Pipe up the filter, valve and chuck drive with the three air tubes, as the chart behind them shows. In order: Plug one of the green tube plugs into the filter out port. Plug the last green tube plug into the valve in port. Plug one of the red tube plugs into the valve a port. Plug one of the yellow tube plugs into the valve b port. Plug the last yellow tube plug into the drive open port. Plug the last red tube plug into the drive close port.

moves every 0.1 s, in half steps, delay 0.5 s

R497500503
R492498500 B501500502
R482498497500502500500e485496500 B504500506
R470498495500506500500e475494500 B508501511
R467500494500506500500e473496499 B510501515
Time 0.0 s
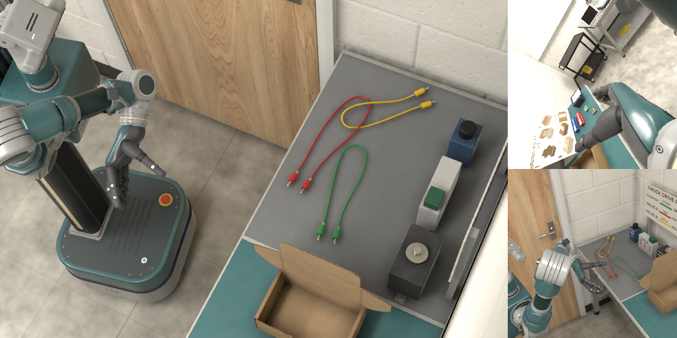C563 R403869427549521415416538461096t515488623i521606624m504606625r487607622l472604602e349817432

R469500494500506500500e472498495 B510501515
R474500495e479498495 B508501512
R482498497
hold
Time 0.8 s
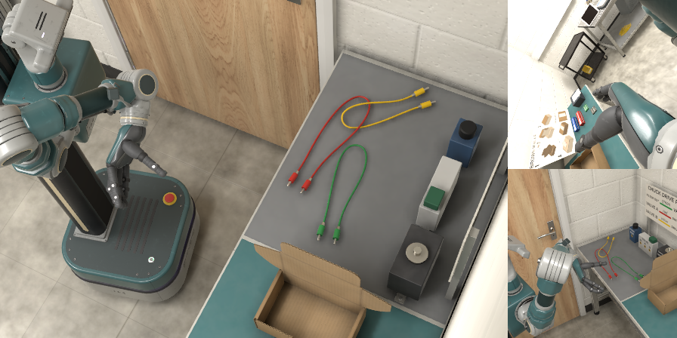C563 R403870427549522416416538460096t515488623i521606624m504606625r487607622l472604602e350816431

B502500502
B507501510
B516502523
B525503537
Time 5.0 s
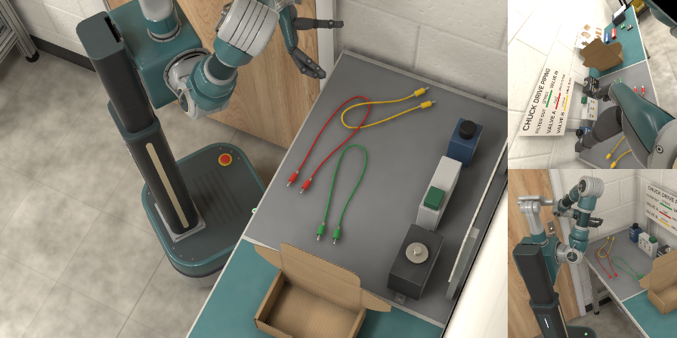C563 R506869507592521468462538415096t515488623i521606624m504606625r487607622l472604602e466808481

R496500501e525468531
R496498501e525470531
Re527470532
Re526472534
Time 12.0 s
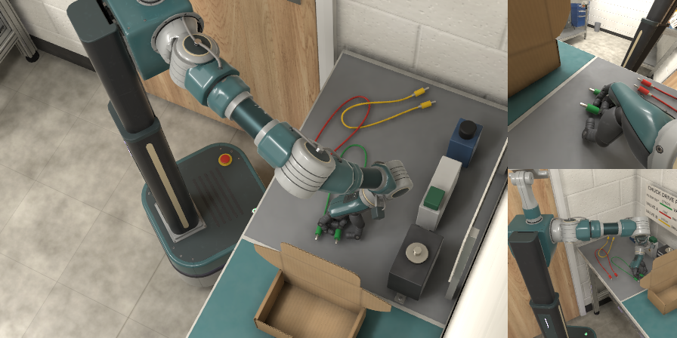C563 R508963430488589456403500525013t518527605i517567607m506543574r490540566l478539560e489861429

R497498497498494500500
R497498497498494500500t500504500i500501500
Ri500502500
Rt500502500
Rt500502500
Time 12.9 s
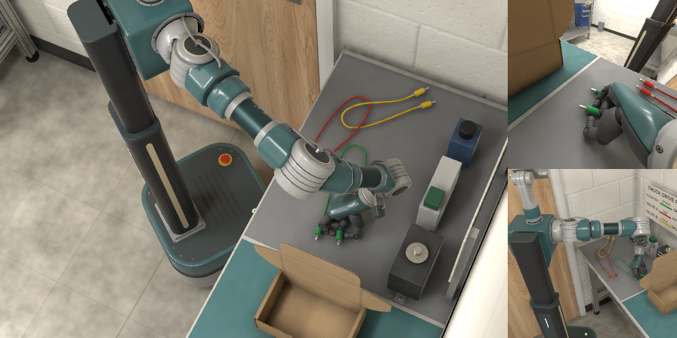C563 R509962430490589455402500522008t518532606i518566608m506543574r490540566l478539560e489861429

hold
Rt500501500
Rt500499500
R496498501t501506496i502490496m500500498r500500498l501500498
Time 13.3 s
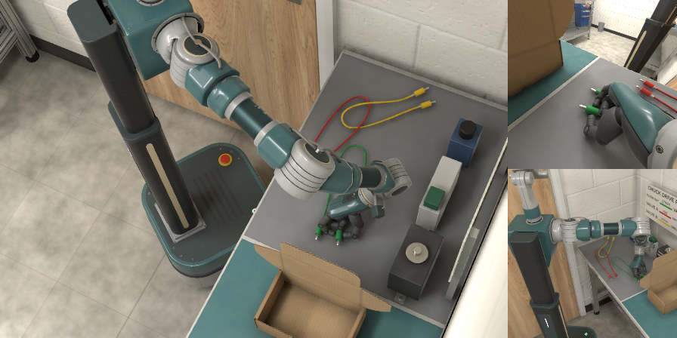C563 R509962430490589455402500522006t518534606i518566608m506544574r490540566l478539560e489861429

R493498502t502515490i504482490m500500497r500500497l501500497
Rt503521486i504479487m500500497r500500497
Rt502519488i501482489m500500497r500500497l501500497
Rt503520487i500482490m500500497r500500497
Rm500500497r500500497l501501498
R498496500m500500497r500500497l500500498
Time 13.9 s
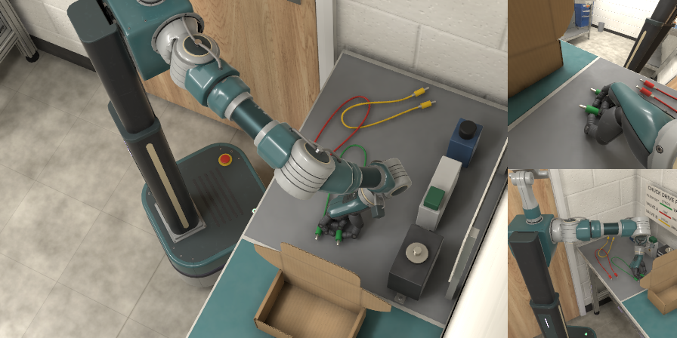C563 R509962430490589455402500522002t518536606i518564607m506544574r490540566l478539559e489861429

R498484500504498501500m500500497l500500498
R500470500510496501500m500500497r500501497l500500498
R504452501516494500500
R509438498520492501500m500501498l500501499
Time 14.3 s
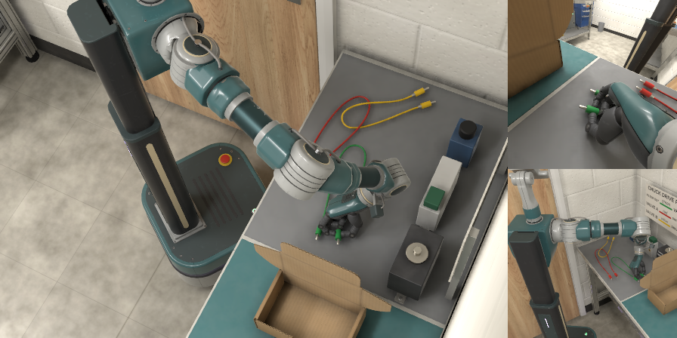C563 R508962430490589455402500522000t517538605i519561605m506544569r490540562l479539556e489861429

R516428496525490500500
R520428493525490500500m500501498r499501499l500501499
R522440495520492501500
R519456497514494502500
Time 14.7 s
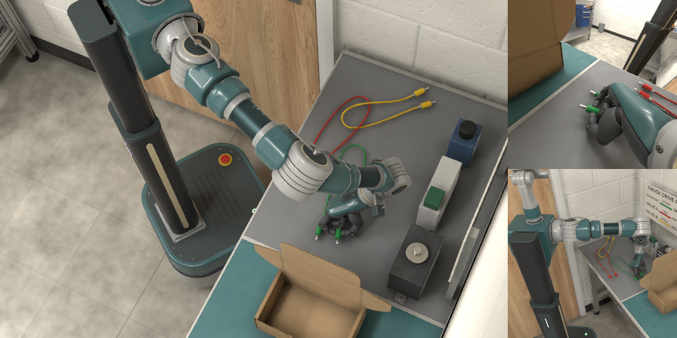C563 R508960430490590458402499521000t518538605i518561606m506544566r490540558l479540553e487860427

R511478499r500502499l500501499
hold
R498498501500500500500
hold
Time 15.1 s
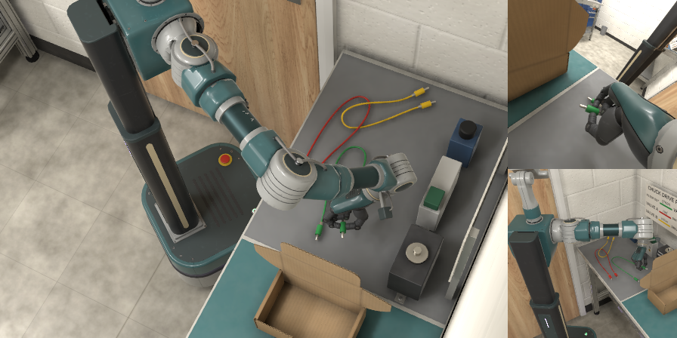C563 R511947430493596472401497514000t518538605i518561606m506545563r490541557l478541552e479855421

hold
hold
hold
R500498502
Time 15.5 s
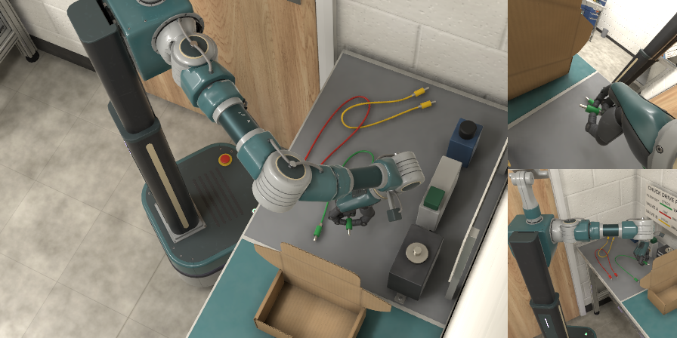C563 R514941429493597478401495511000t518538605i518561606m506545562r490543556l478542551e478855420

R507494512499494498500
R518488527499488496500
R537476551500476494500
R552468571498468491500
R565462585499462489500
R568460590499460487500
R570460590501458488500e556494547
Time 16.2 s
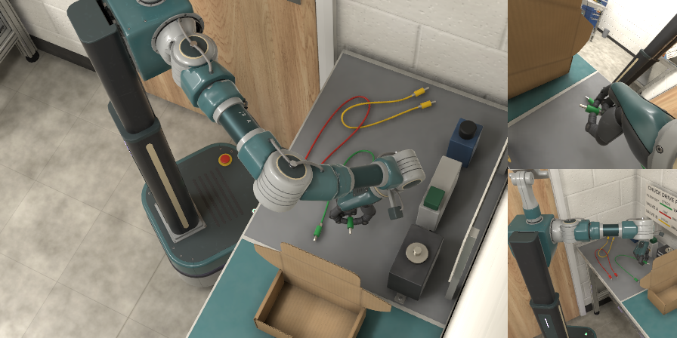C563 R516940430494597478400496509000t518538605i518561606m506545562r490543556l478542550e478855420

R568460590501458488500e555488551
R566468589501458488500
R563480593503460486500
R562496596503460486500
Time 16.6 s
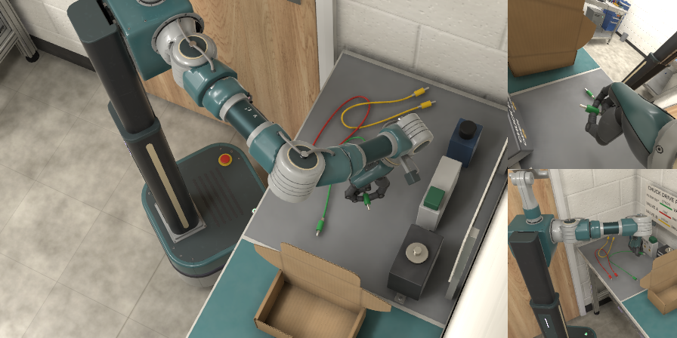C563 R527934444505597477401502487000t518538605i518561606m506545562r490543556l478542550e485855425

R562510598505458489500
R559518600505458489500
R557522599507458489500
R549528589507458489500t504520486i504482490e532504562
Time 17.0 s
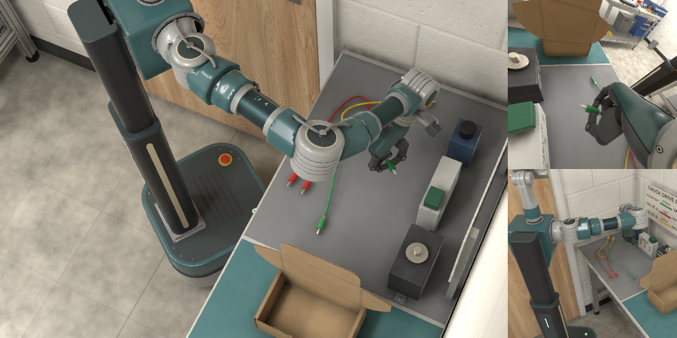C563 R542927462519596481409510459000t518538605i518561606m506545562r490543556l478542550e496853435

R541536574507460489500
R526550550509464490500
R513566528508470494500
R505572512505482495500
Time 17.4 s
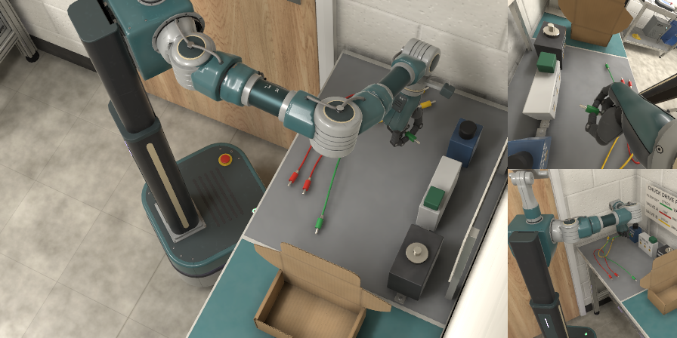C563 R555929483531595491426518436000t518538605i518561606m506545562r490543556l478542550e505854448

R502570507503492497500
R499554506500496498500
R497536503t503520486i505479488
R497514503
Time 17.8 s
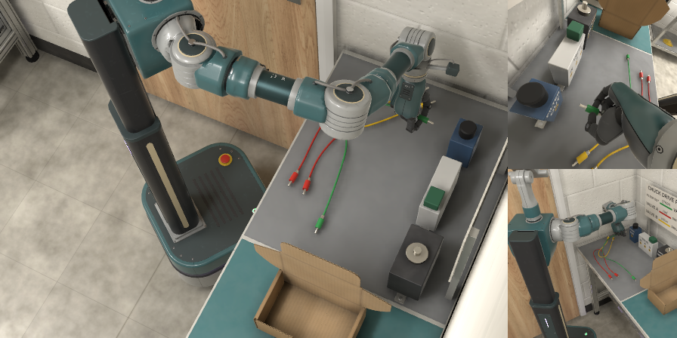C563 R563936496537593503444525421000t518538605i518561606m506545562r490543556l478542550e511856459

R498504501
hold
hold
hold
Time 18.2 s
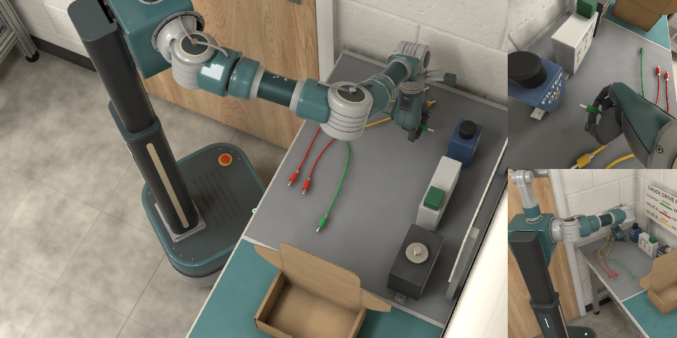C563 R565951498538592508452527416000t518538605i518561606m506545562r490543556l478542550e511862462

hold
hold
hold
hold
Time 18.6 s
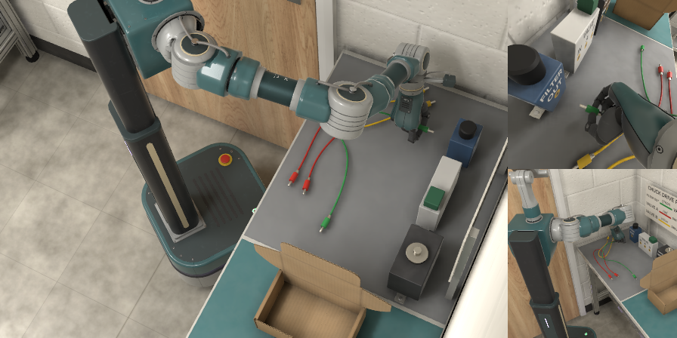C563 R565952499538592508452527416000t518538605i518561606m506545562r490543556l478542550e511863463

hold
hold
hold
hold
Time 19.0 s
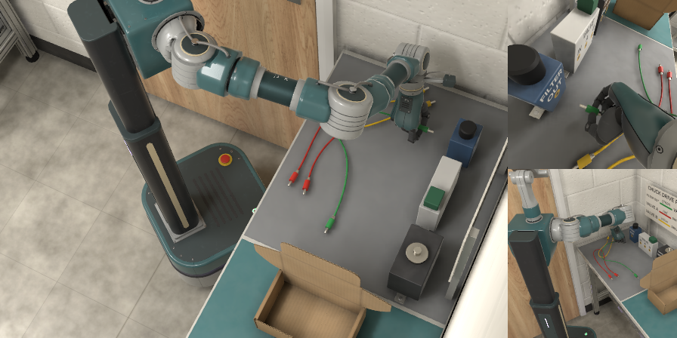C563 R565952499538592508452527417000t518538605i518561606m506545562r490543556l478542550e511863463

hold
hold
hold
hold
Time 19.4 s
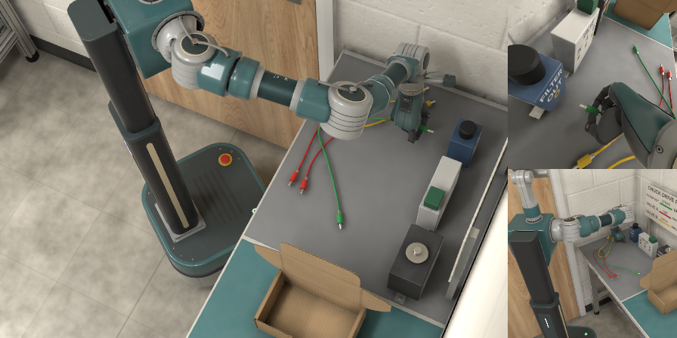C563 R565952499538592508452527417000t518538605i518561606m506545562r490543556l478542550e511863463

hold
hold
hold
hold
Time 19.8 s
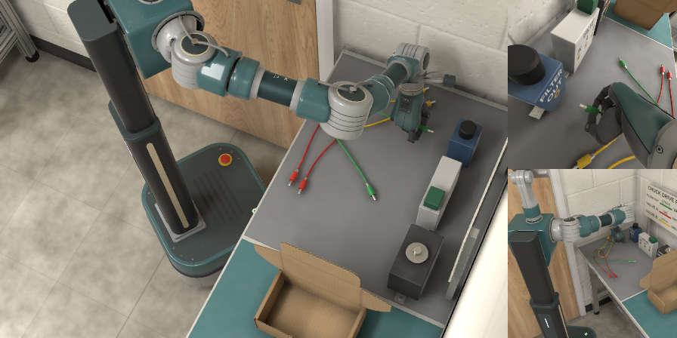C563 R565952499538592508452527417000t518538605i518561606m506545562r490543556l478542550e511863463

R510498492
R525496484499498498500
R533496477499498496500
R530496479499498496500
R528496480499498496500
R524496486
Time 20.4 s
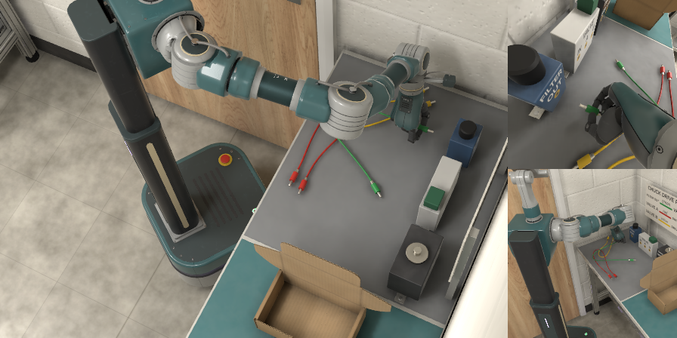C563 R565952499538592508452527417000t518538605i518561606m506545562r490543556l478542550e511863463

R517498490
R510498494498500500500
R507498496
R507496496
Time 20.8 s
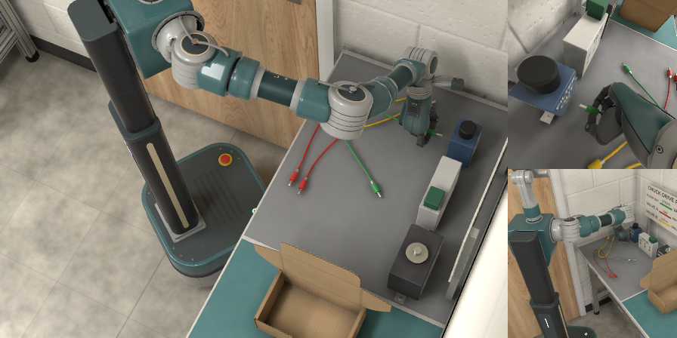C563 R571952495539592508454528416000t518538605i518561606m506545562r490543556l478542550e511863463

R507498496
R507498496
hold
hold
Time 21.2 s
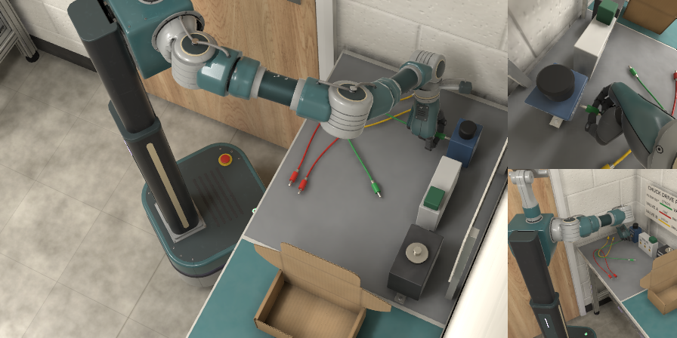C563 R575952492540591508455528415000t518538605i518561606m506545562r490543556l478542550e512864464

hold
hold
R505496497
R509496496
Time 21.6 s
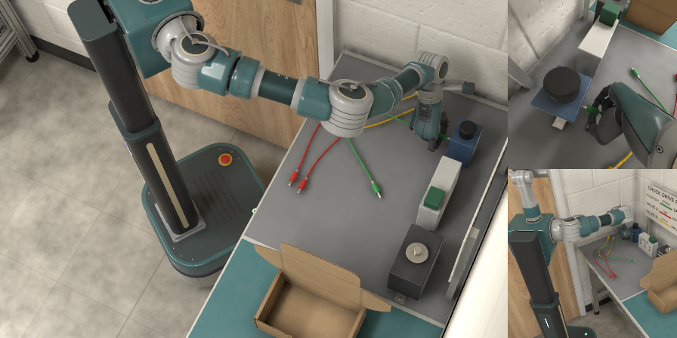C563 R576952491540591508454527415000t518538605i518561606m506545562r490543556l478542550e512864465

R513496497
R513496499
R513496497
R516496496
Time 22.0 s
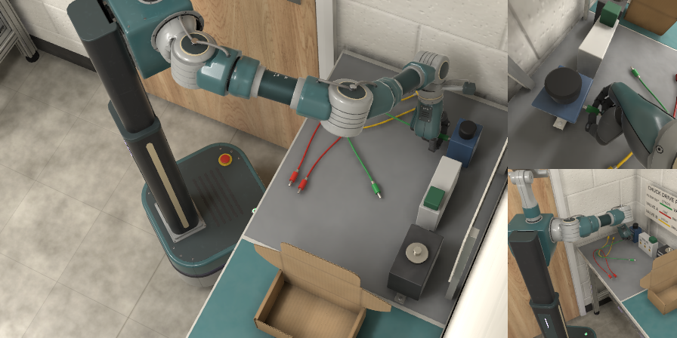C563 R577952491540591508454527415000t518538605i518561606m506545562r490543556l478542550e512864465

R516496496
R516496496
R511498497
R511498497
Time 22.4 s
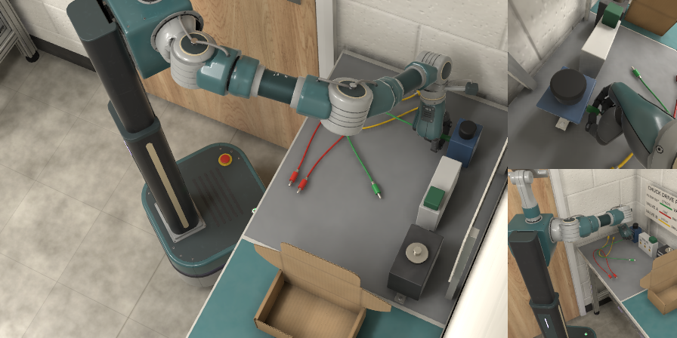C563 R578951491540591508454527415000t518539605i518561606m506545562r490543556l478542550e512864466

hold
R509496496
R502496499
R494496500
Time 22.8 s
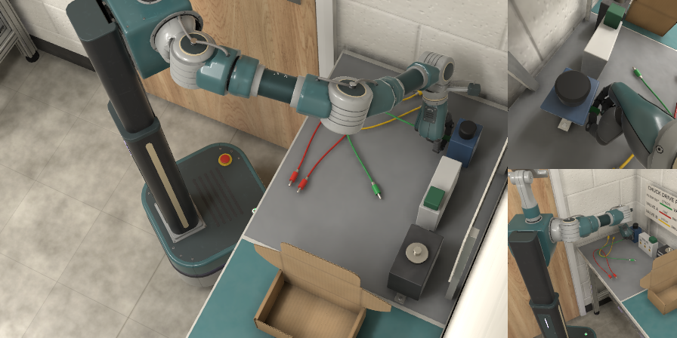C563 R579952490540591507454527415000t517539604i518562606m506545562r490543556l478542550e512865467

hold
R496496501
hold
hold
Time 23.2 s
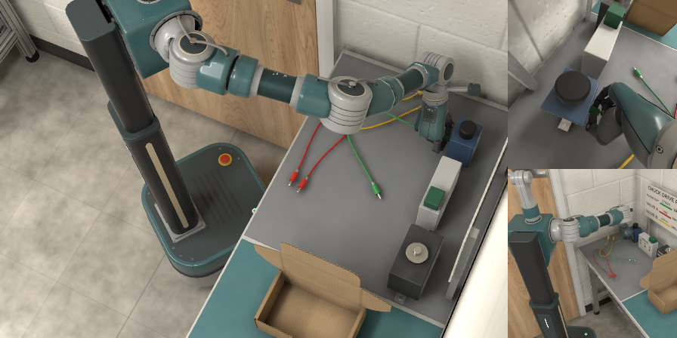C563 R579952490540591508454527415000t517539604i518562606m506545562r490543556l478542550e512865467

Rt501511494i502488495
R498498501t500500499i500499500
Rt500499500i500501500
Rt500499500
Rt500499500i500501499
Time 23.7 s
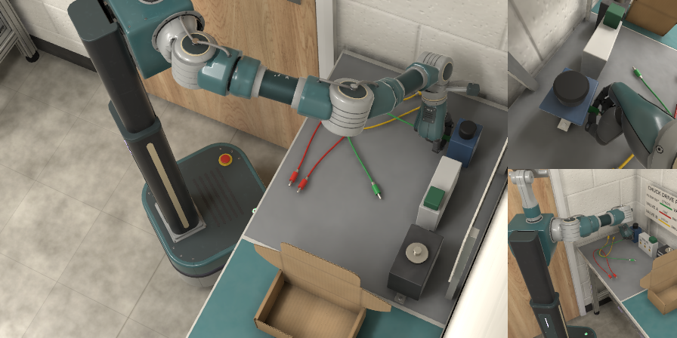C563 R579951490540591508454527415000t518538605i518561607m506545562r490543556l478542550e512864465

Rt500498500i500502500
Rt500491501i499505500m500499504r500498503l500499503
Rt500491502i499506501m500499506r500499503
Ri500503501m500500506r500498506l501498506
Rt500498500i500499501m500500506r500499504l501499503
R496494501m500500505l501498503
R493486502i500499500m500499504r500500502l501499503
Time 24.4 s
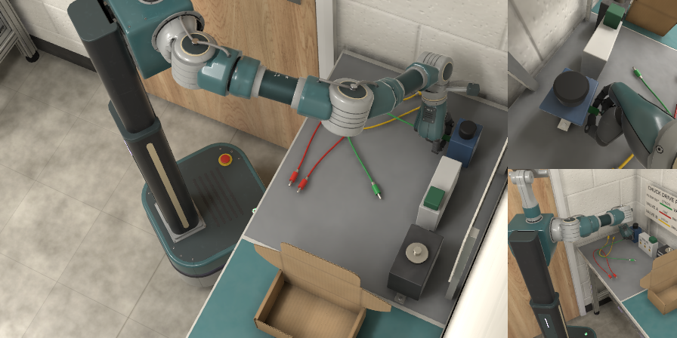C563 R579951490540591508454527415004t518535605i518564607m506545562r490543556l478542550e512864465

R489474503500502500500r500500502
R484462506498504500500m500500501r500500502
R473458501496512501500r500500502l500500501
R457462491491522502500
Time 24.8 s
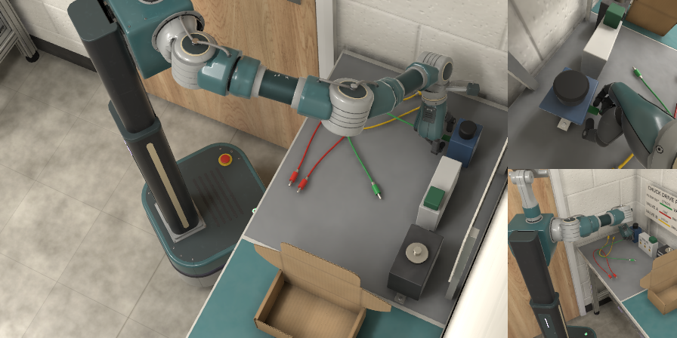C563 R579951490540591508455527415015t518527607i517569608m506544570r490541562l478540556e512864465

R434476475489530503500r500499501
R415490460486534505500
R402500448486538507500
R397504443485540509500
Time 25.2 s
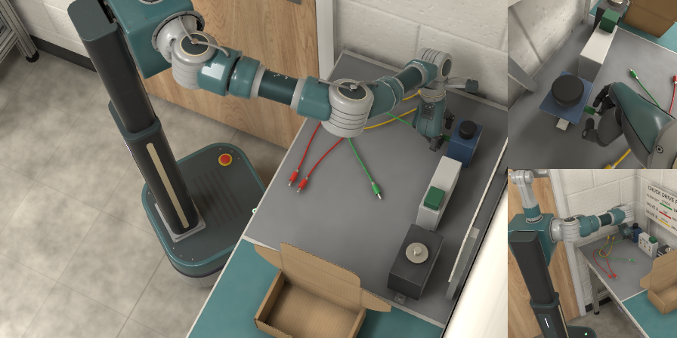C563 R577947491540591507454527416014t518527606i517568608m506543574r490541564l479539559e512862464

R395506442487540509500e475498452
R393506442487540511500e475498454
R398510445489540512500e475500459
R410516450489538512500
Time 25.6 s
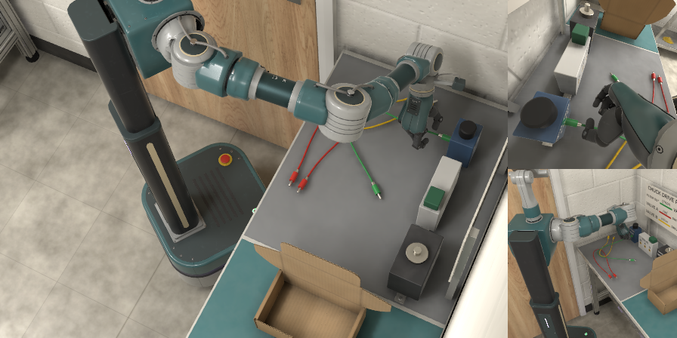C563 R566942486539592494439521424014t518527606i517568608m506544574r490540566l479539559e510859458

R433526462491534510500
R458536479494526509500
R482538491494518507500
R492530498497508503500
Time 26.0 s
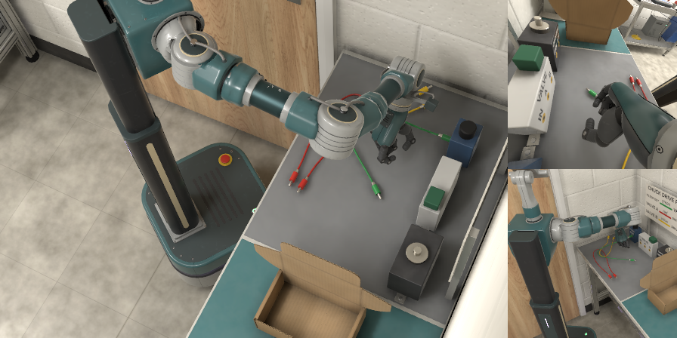C563 R545943474530593476419511442014t518527606i517568608m506544574r490540566l479539559e505859448

R496516501
R496506501
hold
hold
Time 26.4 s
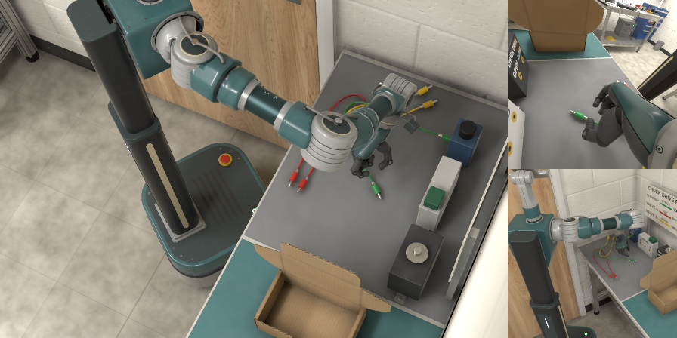C563 R531948466517592465408502462014t518527606i517568608m506544574r490540566l479539559e502861444

R502510492
R504520484
R505526479
R507526481
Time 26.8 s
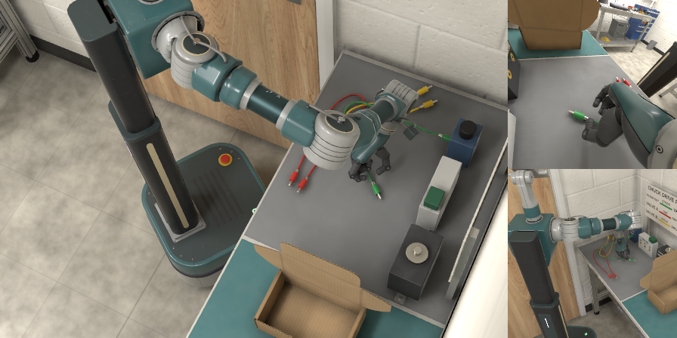C563 R530953466514592464406500465014t518527606i517568608m506544574r490540566l479539559e503863446

R506528485
R502528490
R499524496
R499518498
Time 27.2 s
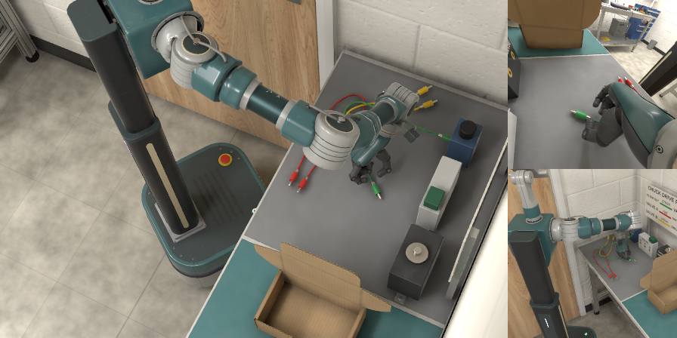C563 R531955464514592464406500465014t518527606i517568608m506544574r490540566l479539559e503864446

R498510500
Rt499499501
hold
Rm500500501
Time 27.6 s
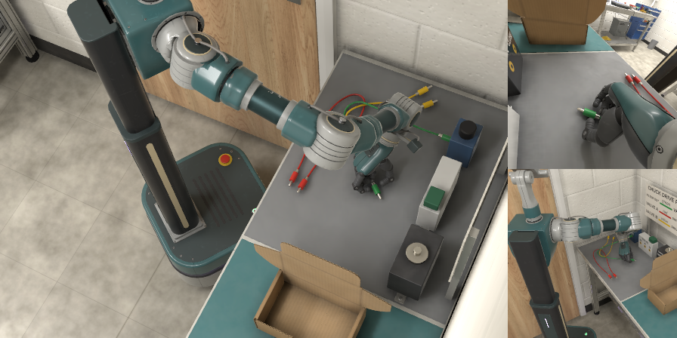C563 R532961461514592464406500465014t518527606i517568608m506544574r490540566l479539559e503867448

hold
R498504500t499504501i500496501
R498500500496502499500
R498500500496504499500i500496501
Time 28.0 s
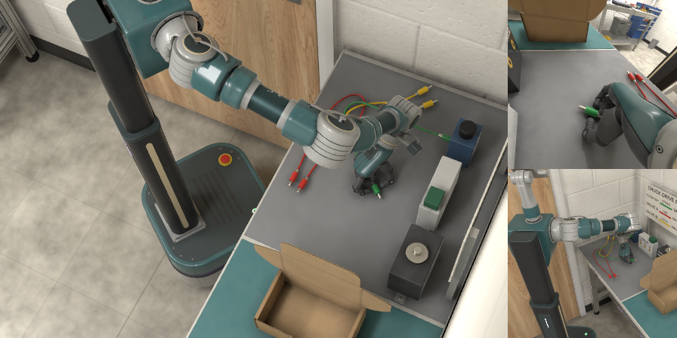C563 R532962461514592464406500465014t518527606i518567607m506544574r490540566l479539559e504868448

Rt500503500i501495500
Ri501495500
Rt500502500i501495500
Rt499502500i500495500
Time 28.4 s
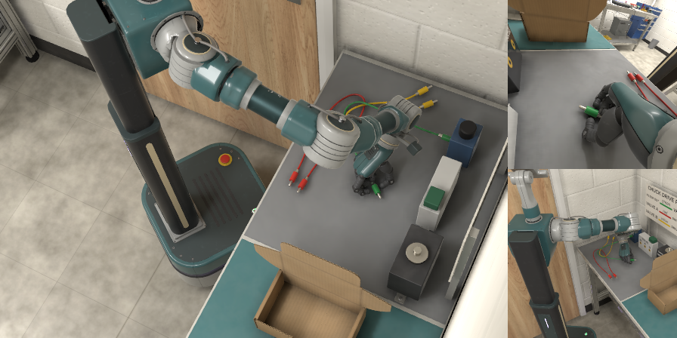C563 R533962461514592464406500465013t518527606i518567607m506544574r490540566l479539559e503868448

Rt500502499i500496498
Rt501512494i502489493m500500497r500501498l500501498
R498502501t502521488i504482487r500500497l501500497
Rt502521488i504481487m500500497r500500497l501501497
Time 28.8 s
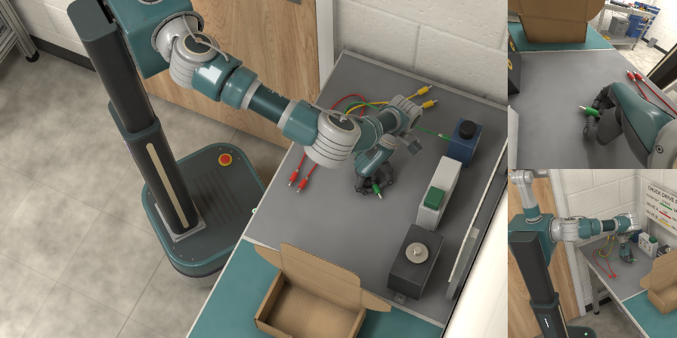C563 R533962461514592462406500466005t518532606i518560608m506544574r490540566l479539559e504868449

Rt502517491i503483490m500500497r500500497l501501497
Rt502515493i503485492m500500497r500500497
Rt501513494i502486493m500500497r500500497l500500498
R498494500t502516492i503484491m500500497r500500497l500500498
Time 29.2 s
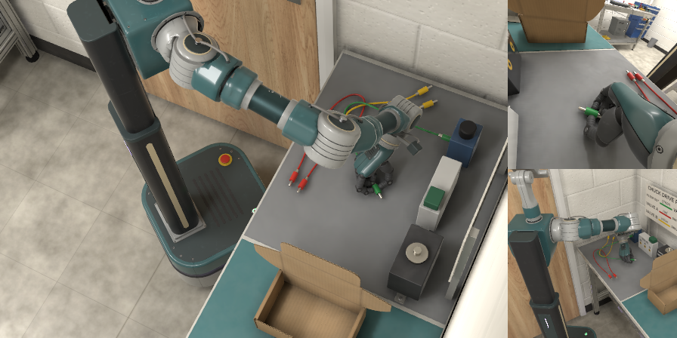C563 R533962460514592462406500466003t518533606i519558607m506544574r490540565l479539559e504868449

R498484500t502518490i504482489m500500497l500500498
R498468500m500500497r500501497l500501498
R498454501t502514493i503486492m500500497l500501498
R498446501500494498500t501510495i502489494m500500497
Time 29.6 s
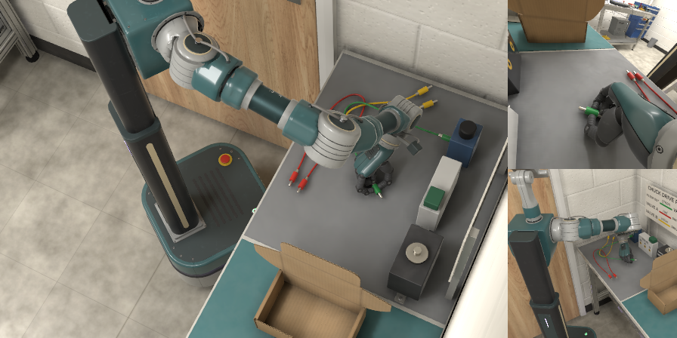C563 R533962460514592462406500466001t518534605i519557607m507544569r490540561l479540555e504868449

R500446502503484495500m500501498r500501499l500501499
R510450509506470491500
R522460518512458486500
R543474532514450485500r499502499
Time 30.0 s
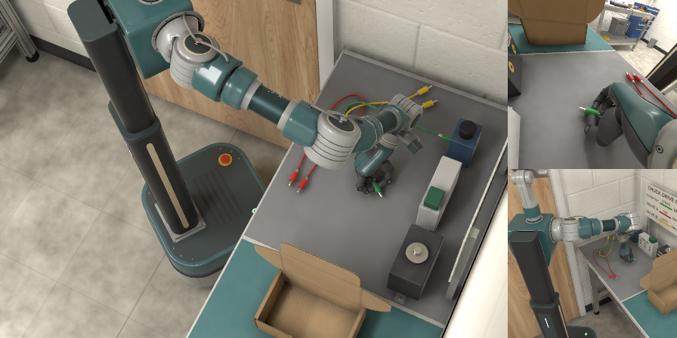C563 R533960460514592462406500466001t518534606i518557607m507544565r490541558l479540552e503867448

R560488540518446486500
R569498545518444488500e505490505
R565506537519446488500t502511494i503488493e503492503
R552518524517456492500t502514492i503486491
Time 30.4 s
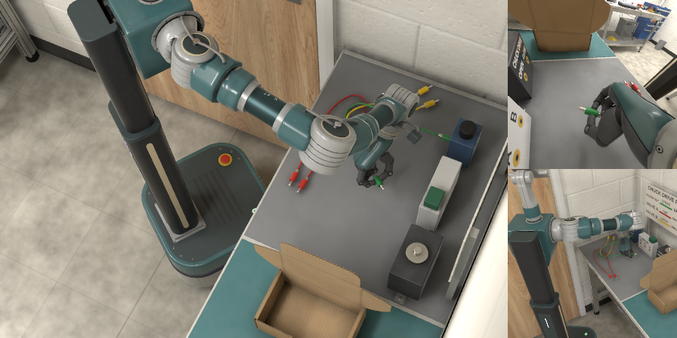C563 R534949461520592466410504457002t518534606i518558608m507545562r490542556l478542551e500861442

R535526507512468495500t502516491i500483489
R519526499507482498500t503518489i498482488
R509518496t504520488i502480486
R502508499
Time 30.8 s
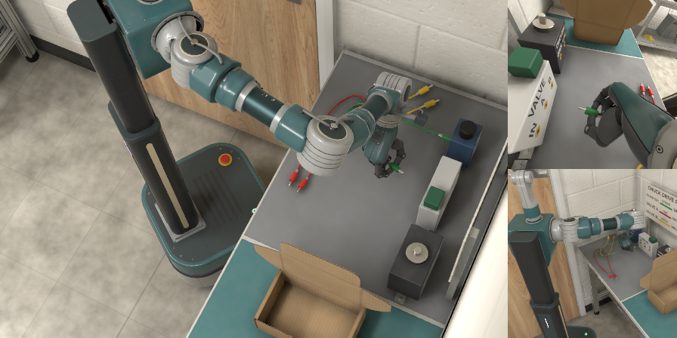C563 R546946469538592487432518429002t518534606i518558608m507545562r490543555l478542551e500859441

R500502500500500498500t503515492i503484490m500501499
Rt502511495i502488493r500501499l500501499
Rt501509495i502489494r500500499
Rt501510495
